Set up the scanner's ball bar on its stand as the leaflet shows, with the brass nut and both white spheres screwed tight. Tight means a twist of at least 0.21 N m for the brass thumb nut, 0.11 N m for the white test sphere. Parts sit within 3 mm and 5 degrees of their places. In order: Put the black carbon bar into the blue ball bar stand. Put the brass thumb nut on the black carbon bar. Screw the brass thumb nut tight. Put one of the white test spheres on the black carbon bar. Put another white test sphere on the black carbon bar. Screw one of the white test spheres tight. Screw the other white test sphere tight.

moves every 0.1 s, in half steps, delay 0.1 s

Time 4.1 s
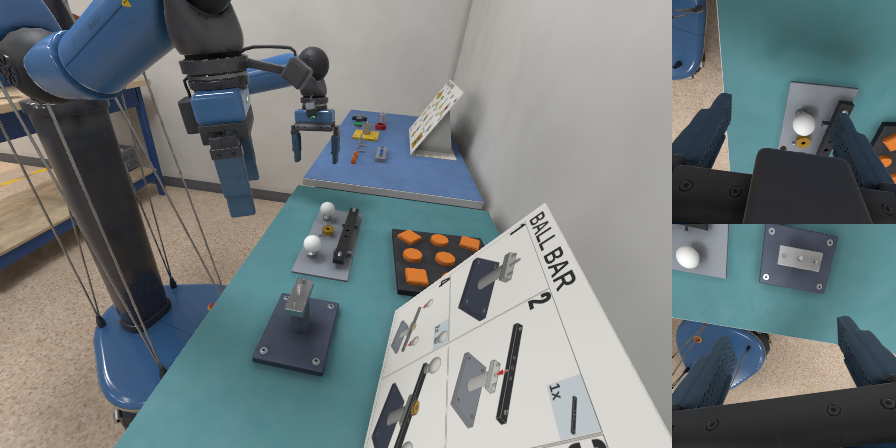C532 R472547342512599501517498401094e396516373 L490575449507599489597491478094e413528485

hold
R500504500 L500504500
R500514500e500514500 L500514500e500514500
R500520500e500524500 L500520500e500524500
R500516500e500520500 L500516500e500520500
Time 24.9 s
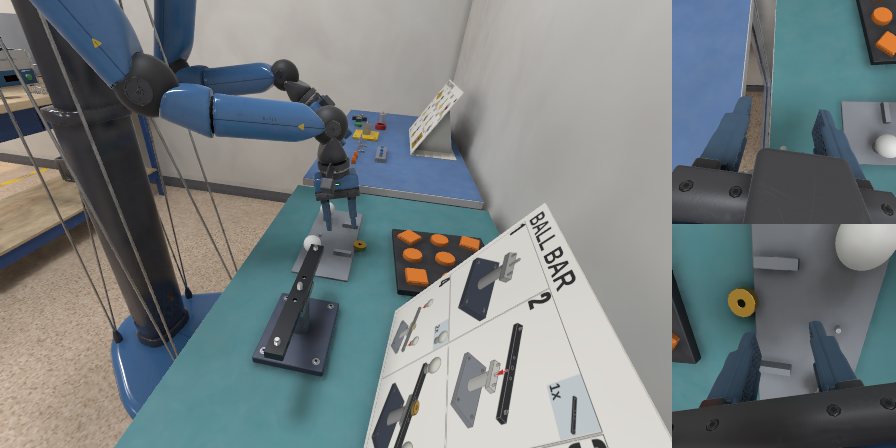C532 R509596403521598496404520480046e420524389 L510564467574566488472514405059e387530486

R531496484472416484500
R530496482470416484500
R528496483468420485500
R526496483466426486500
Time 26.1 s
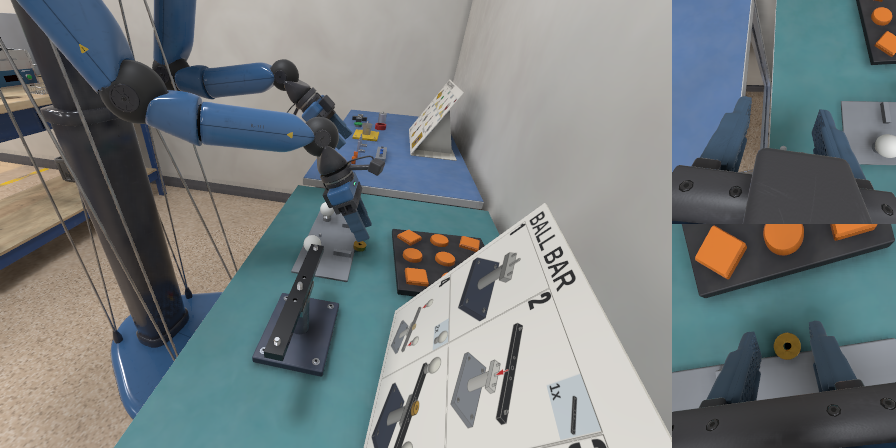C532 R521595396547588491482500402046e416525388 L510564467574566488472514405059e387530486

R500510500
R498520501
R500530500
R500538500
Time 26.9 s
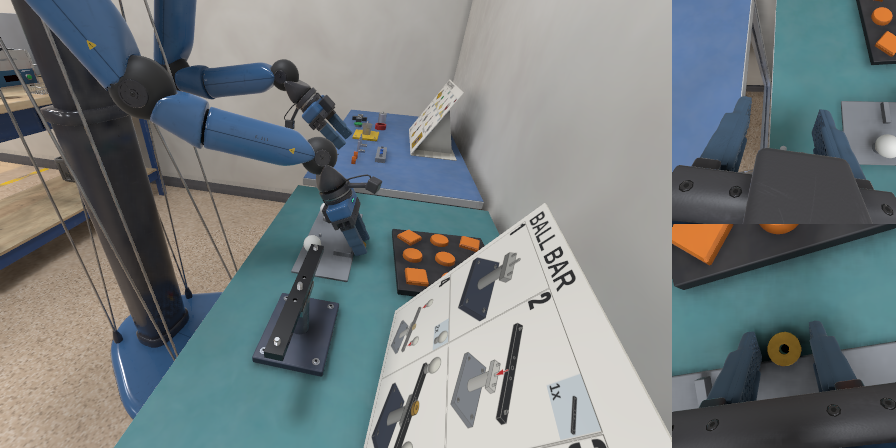C532 R521605396547588491481500402046e420524388 L510564467574566488472514405059e387530486

hold
R500498500500500500460
R500500500500500500460
R500500500500500500460
R500498500500500500460
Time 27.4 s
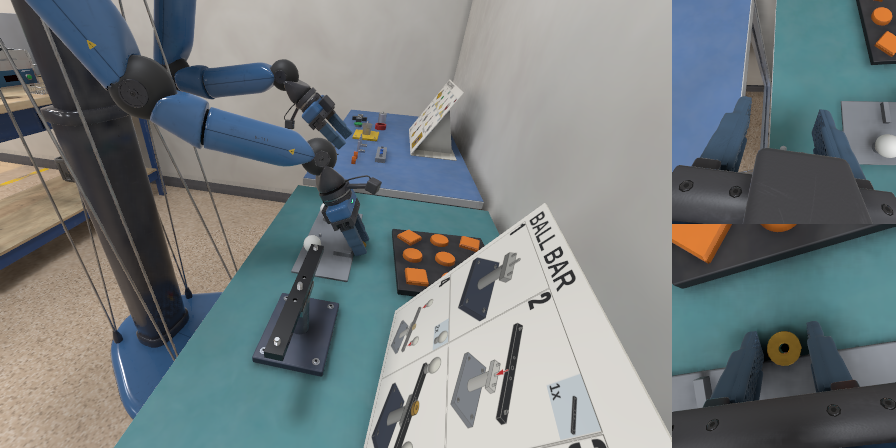C532 R521605396547588491481500402029e420524388 L510564467574566488472514405059e387530486

R500498500500500500471
hold
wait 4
R500486500
R499468498
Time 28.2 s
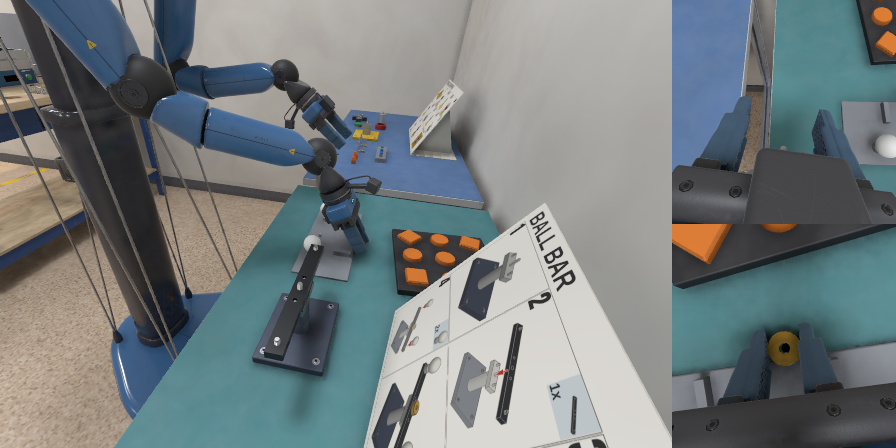C532 R521604396547588491481500402028e419524388 L510564467574566488472514405059e387530486

R494444489
R491422478
R487400466
R482392455500502500500
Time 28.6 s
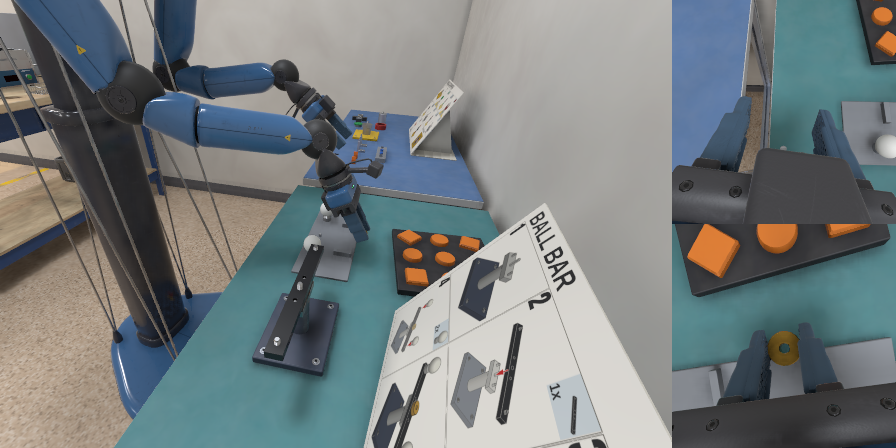C532 R519590393547588491481500402028e412527386 L510564467574566488472514405059e387530486

R474404437500508500500
R465424417498516501500
R455456399497524499500
R447484387497532497500
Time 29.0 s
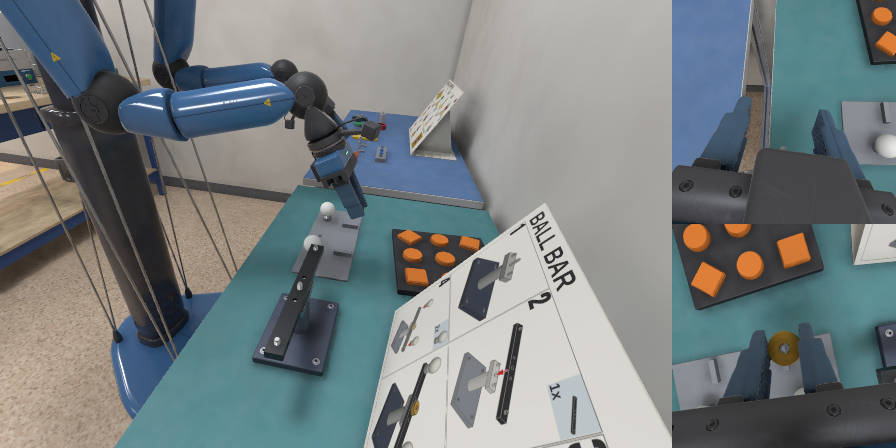C532 R512571378547587487474500404028e404530381 L510564467574566488472514405059e387530486

R443498382497534497500
R443502382496534495500
R446502385496534493500
R451502394496532493500
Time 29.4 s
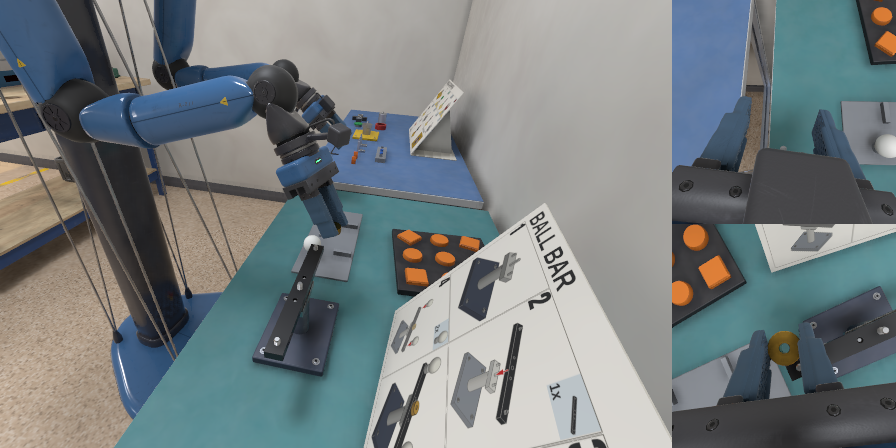C532 R500570353545585474451499413028e394533378 L510564467574566488472514405059e387530486

R461508418496524495500
R474516439497516497500
R485520461
R493520477
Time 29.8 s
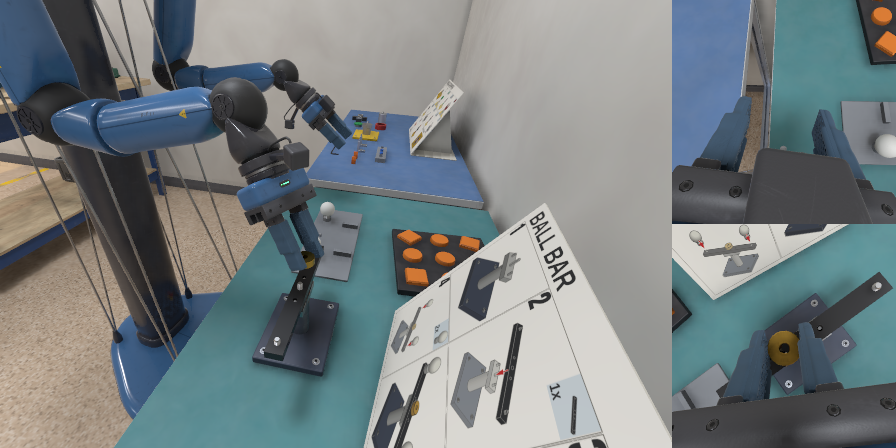C532 R492573336543583465438500422028e390534377 L509564467574566488472514405059e387530486

R496514489
hold
hold
hold
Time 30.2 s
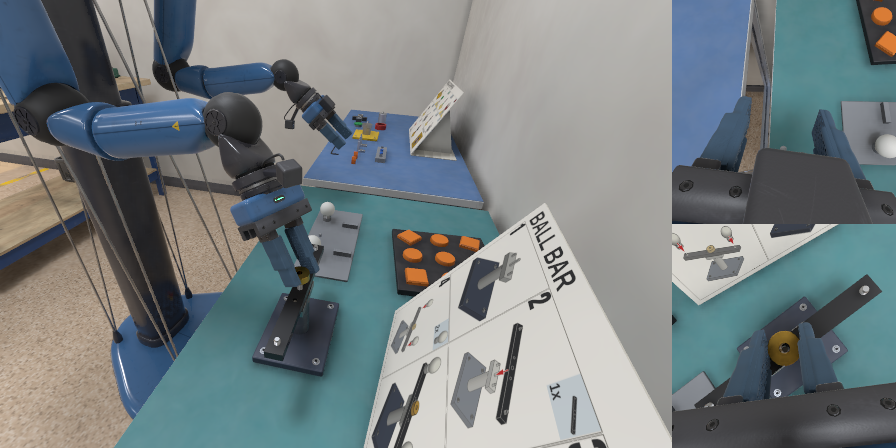C532 R491575334543583465438499422028e389534377 L510564467574566488472514405059e387530486

R501500502503500501500
R501502504505500503500
R501506504
R501510502503500501500
R500510500
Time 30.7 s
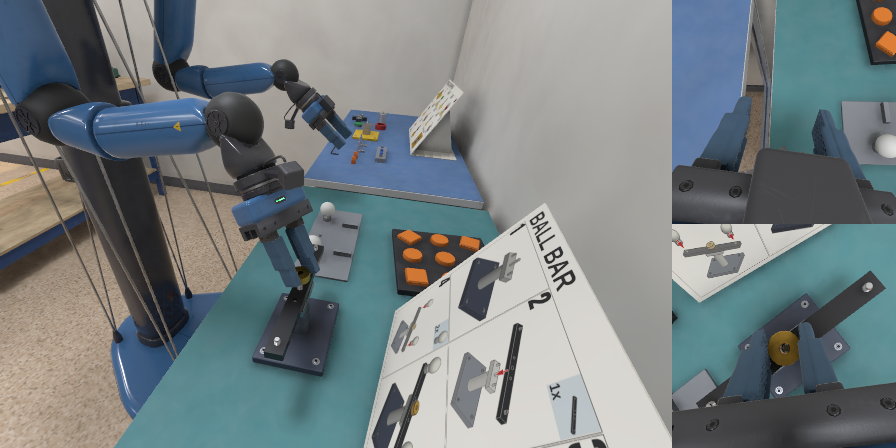C532 R491576335542584467438501422028e390533377 L510564467574566488472514405059e387530486

R500508500
hold
hold
hold
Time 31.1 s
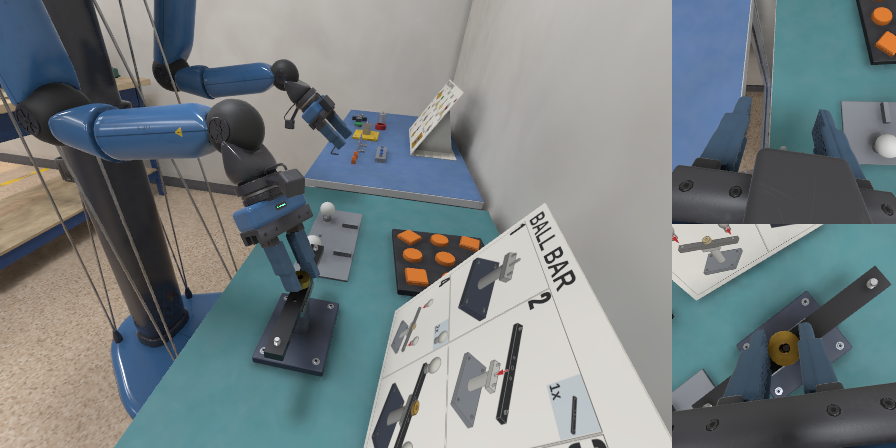C532 R491578335542585467438501422028e390533377 L510564467574566488472514405059e387530486

R500500500500500500512
hold
hold
hold
hold
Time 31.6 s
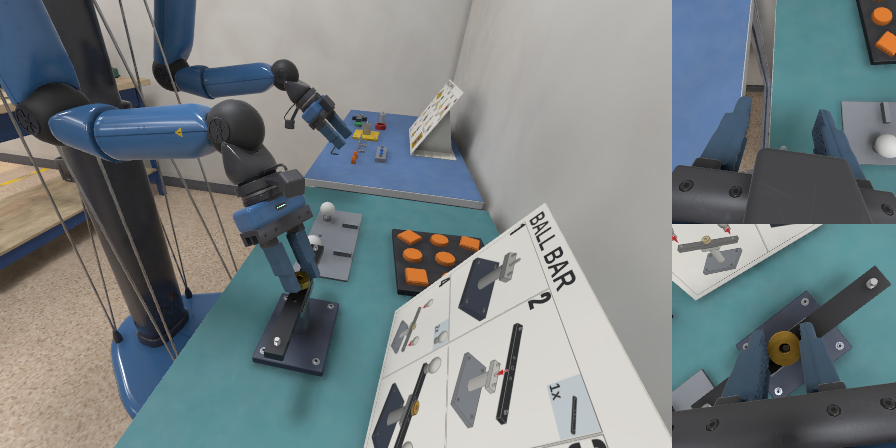C532 R491578335542585467438501422040e390533377 L510564467574566488472514405059e387530486

hold
R498500501501500502500
R498500501504500507500
R498502501509498514500
R499504503516496524500
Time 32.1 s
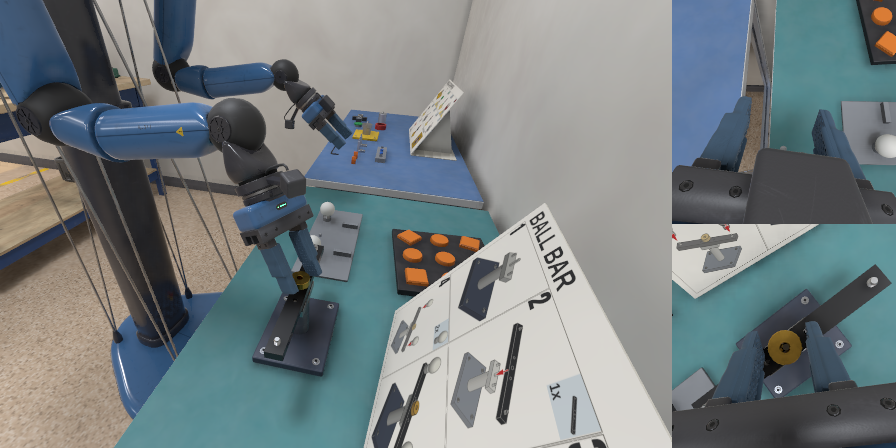C532 R491578335539587469438500422040e393533376 L509564467574566488472514405059e387530486

R499506503520496531500
R496504501524496536500
R495502504525494538500
R497500503524494534500
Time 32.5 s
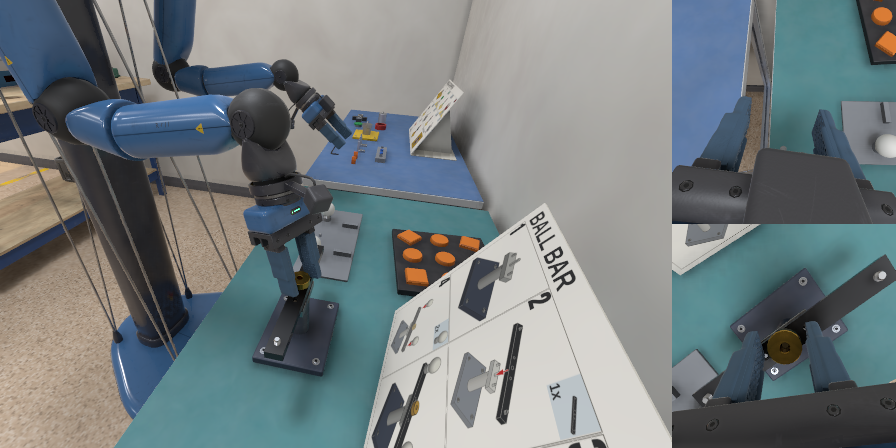C532 R491579335518597486440499420040e407529370 L510564467574566488472514405059e387530486

R496500501519496526500
R496498501514498517500
R496498501507498510483
hold
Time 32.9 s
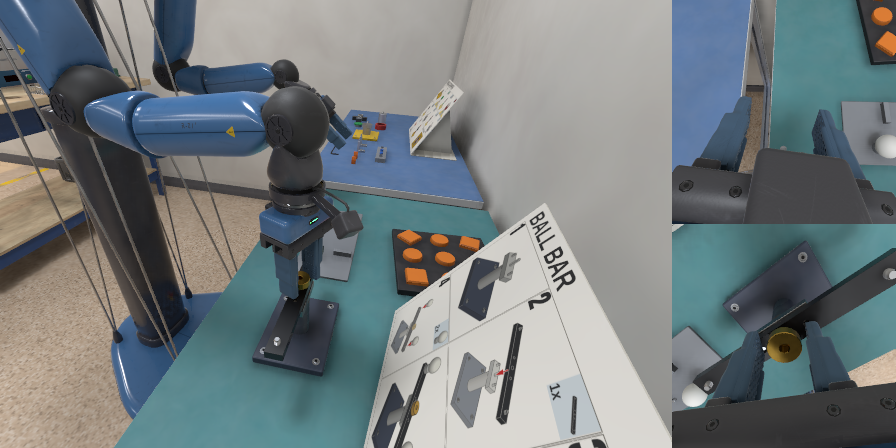C532 R490579336501600499443500418040e416525366 L510564467574566488472514405059e387530486

hold
hold
R500500500
hold
